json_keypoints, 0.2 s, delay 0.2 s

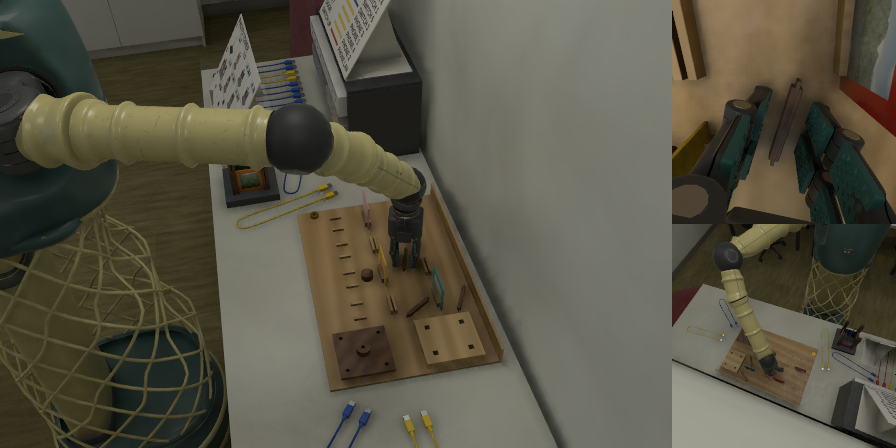R 804 -271 848, 1 -1 -100, 90 -43 1, 32. Base. Camera 367 -1327 2068, 17 70 -70, 96 -29 -5
{"arm": {"points": [803.2, -270.0, 967.8, 780.3, -259.7, 847.6, 827.7, -282.0, 848.0]}, "base": [0.0, 0.0, 0.000]}

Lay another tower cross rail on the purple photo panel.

{"arm": {"points": [803.2, -269.8, 967.8, 794.8, -266.3, 847.8, 813.2, -275.0, 847.9]}, "base": [0.1, 0.0, 0.000]}
